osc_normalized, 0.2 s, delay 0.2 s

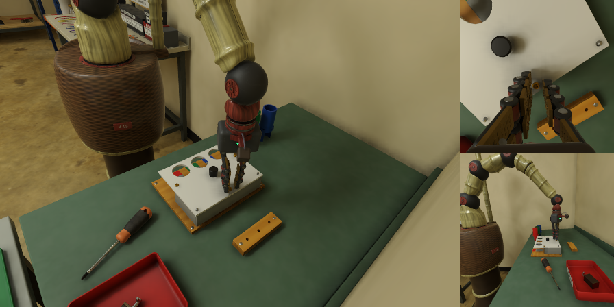R 629 235 94, -2 -1 -100, 28 96 -1, 15. Base. Camera 1033 9 581, -68 36 -64, 40 91 9

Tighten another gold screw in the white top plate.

[0.000, -0.001, -0.005, 0.000, 0.000, 0.000, 0.89, 0.000, 0.000, 0.000]
